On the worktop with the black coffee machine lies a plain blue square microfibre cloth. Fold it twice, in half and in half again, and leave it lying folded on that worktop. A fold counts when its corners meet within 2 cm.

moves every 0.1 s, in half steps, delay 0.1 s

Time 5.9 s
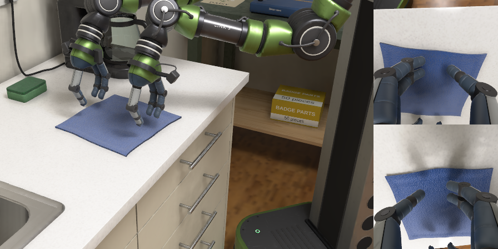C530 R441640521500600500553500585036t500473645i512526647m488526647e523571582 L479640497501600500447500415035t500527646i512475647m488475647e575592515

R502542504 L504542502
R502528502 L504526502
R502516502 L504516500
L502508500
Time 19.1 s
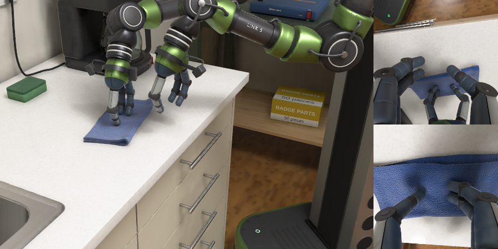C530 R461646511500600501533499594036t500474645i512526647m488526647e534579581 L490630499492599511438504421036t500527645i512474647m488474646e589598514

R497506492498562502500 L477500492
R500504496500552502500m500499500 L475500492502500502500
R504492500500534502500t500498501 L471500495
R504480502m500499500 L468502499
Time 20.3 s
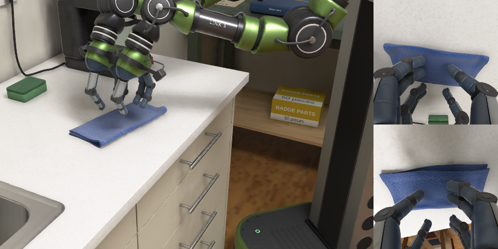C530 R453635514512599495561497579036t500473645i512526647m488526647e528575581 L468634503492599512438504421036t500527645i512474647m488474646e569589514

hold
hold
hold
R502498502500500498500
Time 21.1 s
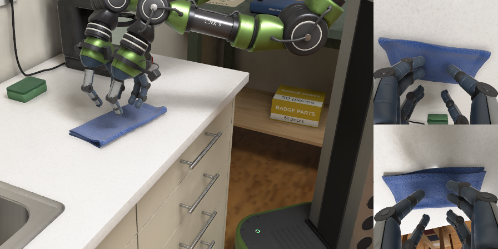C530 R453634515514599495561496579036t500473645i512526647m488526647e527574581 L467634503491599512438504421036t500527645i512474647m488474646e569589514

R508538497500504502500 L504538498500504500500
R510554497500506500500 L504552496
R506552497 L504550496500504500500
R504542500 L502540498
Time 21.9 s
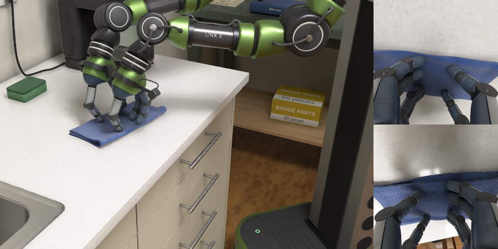C530 R453645514513599494563496577036t500474645i512526647m488526647e527573580 L467645503492599512437504423036t500527645i512474646m488474646e569589514

Ri500499500
hold
hold
Rt500504500i500495500m500495500 Lt500496500i500505500m500505500
hold
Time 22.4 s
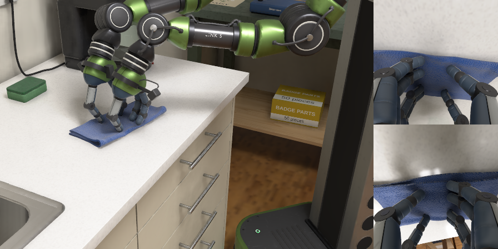C530 R453645514513599494563496577035t500474645i512526647m488525647e526573580 L467645503491599512437504423034t500526645i512474646m488475646e569589514

Ri500495500m500495500
Rt500504500i500495500m500495500 L504506502t500496500i500504500m500505500
Ri500495500m500495500 Li500504500m500505500
Rt500504500m500495500 Lt500496500i500504500m500505500
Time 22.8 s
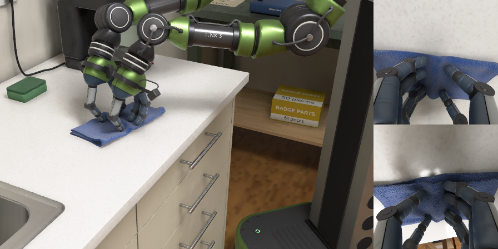C530 R453646514513599494563496577025t500478645i512520646m488519647e526573580 L467646503491599512437504423025t500522645i512479646m488481647e569589514

Rt500504501i500496501m500495500 Lt500497501i500504501m500505500
Ri500496501m500495500 Lt500497501m500505500
Rt500504500i500496500m500495500 Lt500496501i500504501m500505500
Rt500505500i500495500m500495500 Lt500495500i500505500m500505500
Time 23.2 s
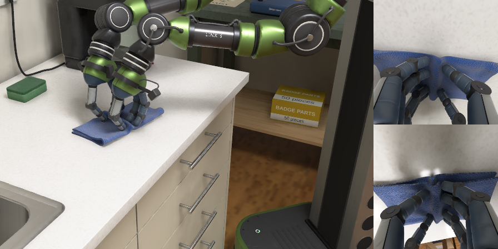C530 R454645514513599494563496577016t500482646i512516647m488514647e526572580 L467645503491599512437504423017t500518646i512482647m488486647e569589514

Rt500505500i500495500m500494500 Lt500494500i500505500m500505500
Rt500505500 Lt500494500i500505500m500506500
Rt500505500i500496500m500494499 Lt500495500i500505500m500506500
Rt500505500i500495500m500493499 Lt500494500i500505500m500507500
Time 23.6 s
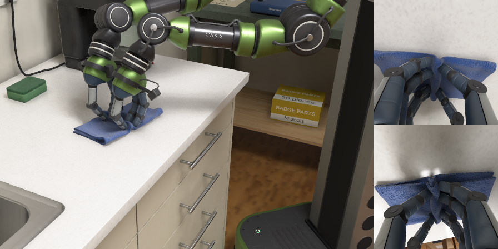C530 R453645514513599494563496577008t500486646i512512646m488511647e526572580 L467645503491599512437504423008t500513646i512486647m488490648e569589514

Rt500500499 Lt500499499i500506500m500508499
Rt500500499i500495500m500496499 Li500501499m500509498
Ri500495500m500498499 Lt500496499i500502499m500505498
Ri500499500m500497499 Lt500485494i500509496m500511494
Rt500511496i500493497m500490496 Lt500476488i500516493m500518490
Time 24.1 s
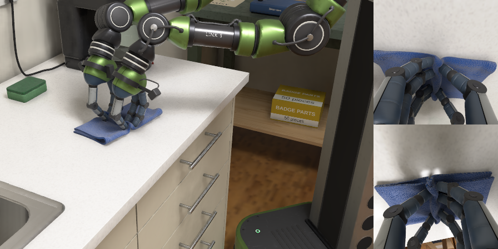C530 R454645514513599494563496577007t500485646i512509647m488509647e526572580 L467645503491599512437504423005t500512646i512488646m488492648e569589514

Rt500521490i500486493m500482492 Lt500471483i500522490m500524487
Rt500527485i500480490m500477488
Lt500473485
R502498504 L504498500i500519491
R500486502t500524487 L504486500
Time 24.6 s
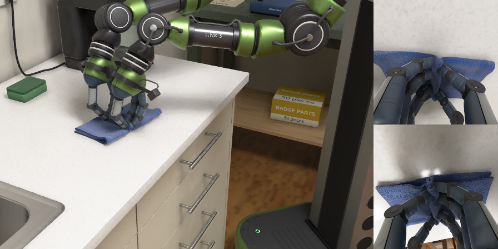C530 R454646514513599494563496577002t500488644i512507645m488507647e527573580 L467645503491599512437504423002t500510645i512490646m488493647e569589514

R498462498496500502500 L502464498496500502500
R496436496491500509500 L497436494491500507500
R491410491483500514500 L495410488483500514500
R486394485478500518500 L488394483478500518500
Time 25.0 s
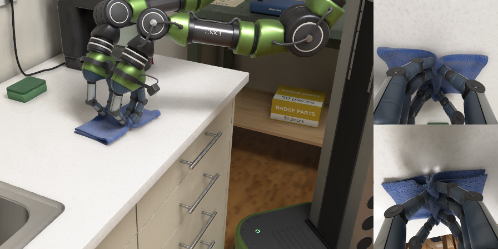C530 R453639513511599491563500577002t500488644i512507645m488507647e529576582 L466639502489599510436501423001t500510645i512490646m488493647e570589514

R482392478474500523500 L484394476474500521500
R477402474472500525500 L477404470470500523500
R478424476470500525500 L479428472470500523500
R482450482472500523500 L486454481472500523500
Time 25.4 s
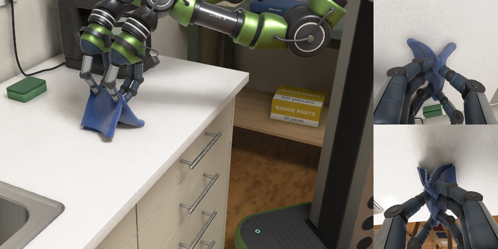C530 R449622508498597477562519576001t500488644i512507645m488507647e532580585 L462622497477597495438481424001t500510645i512491645m488493647e571590516

R491474491478502518500 L495478490478500518500
L500490496
hold
hold
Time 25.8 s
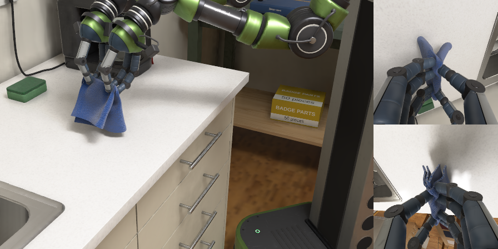C530 R448618506490593466560533573001t500488644i512507645m488506646e535583587 L461618495468593483440467427001t500511645i512491645m488493647e573591517

hold
hold
R505504510498500502500 L509506507498500502500
R512508517496500504500 L516510515
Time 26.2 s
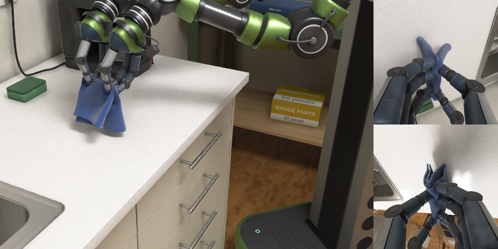C530 R447618506490593466560534573001t500488644i512507645m488506646e535583587 L460618495468593483440466427001t500511645i512491645m488494647e574591517

R525516532 L527516529496500504500
R534516543494500505500 L536518541496500504500
R546520558 L547522554496500502500
R553520565 L554522563
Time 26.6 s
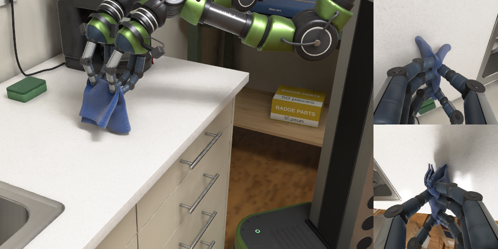C530 R451621511488592463559536572001t500488644i512506645m488506646e541589593 L464620500466592481441464428001t500511645i512491645m488494647e580594519

R557526571498500502500 L559528567498500500500
R557532571498500502500 L559534569496500502500
R553540567496500504500 L556542563
R548546560496500504500 L552548557496500504500
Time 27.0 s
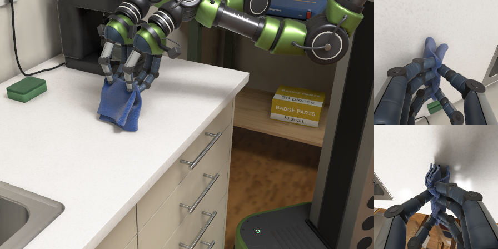C530 R460625522487592462559538571001t500488644i512506645m488506646e552596602 L474625511465591480441462429001t500511645i512491645m488494647e589598522

R544552554494500505500 L545554550496500504500
R539556548 L541556546494500505500
R534556543494500505500 L536556541
R530550535 L531552533496500502500
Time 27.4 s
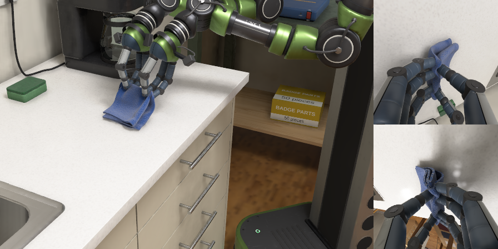C530 R468634531485590460558541570001t500488644i512506645m488506646e562600609 L481634520463590477442458430001t500511645i512491645m488494647e596600523

R523542530494500505500 L527546526496500502500
R518532522 L520536520496500504500
R512520515 L513522511
R505508508498500502500
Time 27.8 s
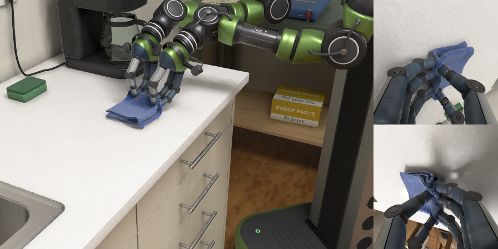C530 R471641535483589457557544569001t500488644i512506645m488506646e567601612 L484641524461589475443456431001t500511645i512491645m488494647e599601523

R502502504
hold
hold
L504500500
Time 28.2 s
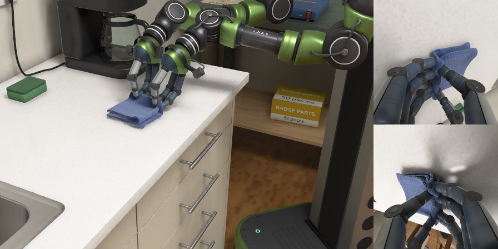C530 R472643536483589457557545569001t500488644i512506645m488506646e568602613 L485642525461588475443455431001t500511645i512491645m488494647e599601523

R500496502500498502500 L506500501498496500500
R502498504500490502500 L509500507498490500500
R503498506500486500500 L511500511498484500500
R505498508500482500500 L514498515500480500500
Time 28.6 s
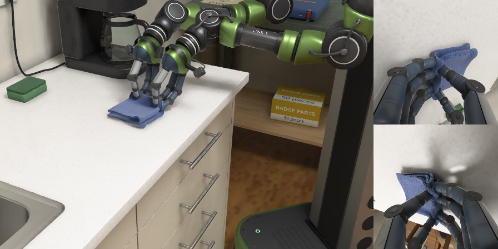C530 R472643536484589456554545571001t500488644i512506645m488506646e567601613 L486642526462588473446455429001t500511645i512492645m488494647e598600524

R505496508500482500500 L514498515500482500500
R505496508500484502500 L511498513500484498500
L509500507
L506500503
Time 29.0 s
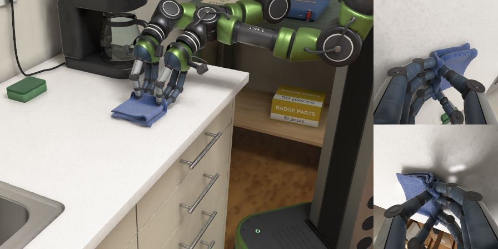C530 R473642537488589455547545576001t500488644i512506645m488506646e566601612 L487642528465588469453455424001t500511645i512492645m488494647e596600526

R500498502500498500500 L504500500500498500500
hold
hold
R500496502
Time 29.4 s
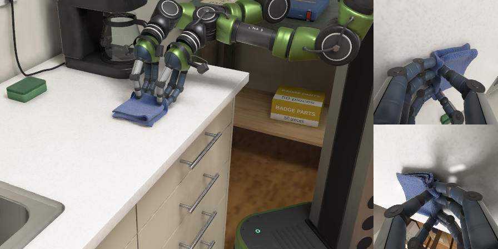C530 R473643537489589455547545576001t500488644i512506645m488506646e566601612 L487642528465588469453455424001t500511645i512492645m488494647e595600526

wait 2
R500474500491502507500 L504476498492500505500
R500452498483502512500 L502454496485502512500
R497428494476504516500 L499430490476504516500
R495418490472504519500 L496420484472504519500
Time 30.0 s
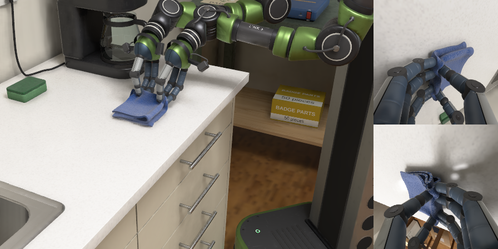C530 R473638536485585450546551573001t500488644i512506645m488506646e568602614 L487638528462585465454449427001t500511645i512492645m488494647e597600526

R490414479470504521500 L491416475470504519500
R483418470470504521500 L483420466470502519500
R471430455470504521500 L473432450470502521500
R460442442470504521500 L462446437470504521500
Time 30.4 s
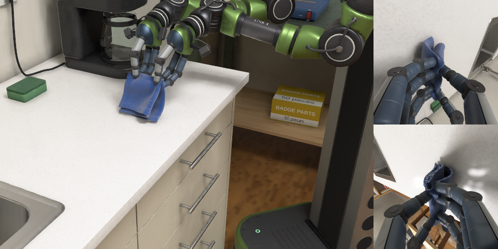C530 R470624532475574437541567562001t500488644i512506645m488506646e569602614 L485624523452574452459433438001t500511645i512492645m488494647e597600526

R451462428472504519500 L452464424472504519500
R446476421474504519500 L445480415474504519500
R444492417477504516500 L443494413477504516500
R444500423481506514500i500484492 L446504419481504514500
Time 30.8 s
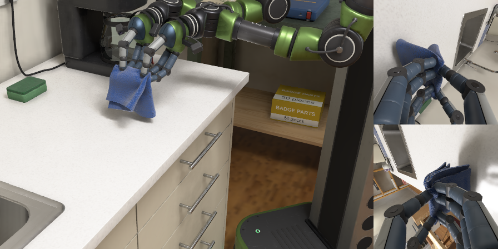C530 R462618520467560427534580550000t500488644i512506645m488505646e562600609 L476618511444560443466420450001t500511646i512492645m488495646e595600524

R461502448487504509500 L462506441t500472484
R479500474
hold
hold
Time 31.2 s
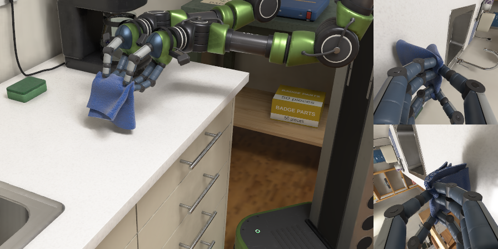C530 R456619511463553424531584544000t500488644i512506645m488505646e557598605 L469619501440554440469416456001t500511646i512492645m488495646e593599523

hold
hold
hold
hold
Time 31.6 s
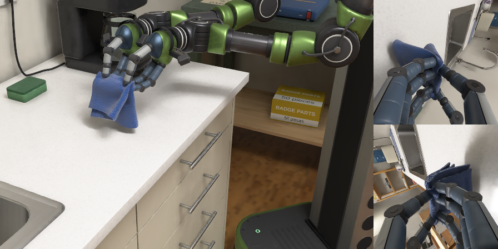C530 R456619511463553424531584544000t500488644i512506645m488505646e556598605 L470618502440553440469416456001t500511646i512492645m488495646e593599523

hold
hold
hold
hold
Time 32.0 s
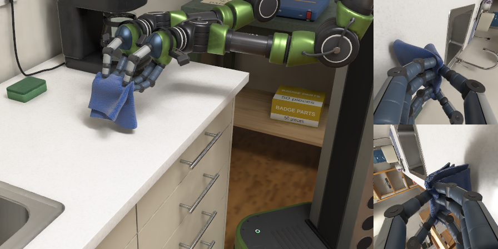C530 R456619511463553424531584544000t500488644i512506645m488505646e556598605 L470618501440553440469416456001t500511646i512492645m488495646e593599523

hold
hold
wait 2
R505504508 L509506505
R512510515 L513514513
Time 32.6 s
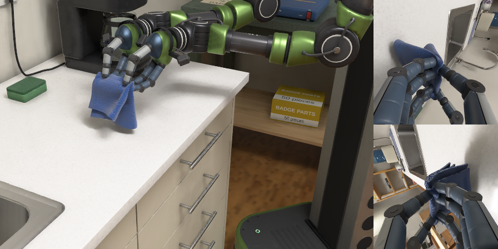C530 R456619511463553424531584544000t500488644i512506645m488505646e557598605 L470619502440553440469416456001t500511646i512492645m488495646e593599523

R525516528 L527520526
R538516538 L540520534
R549516549 L553518545
R558518555 L561518550498500500500
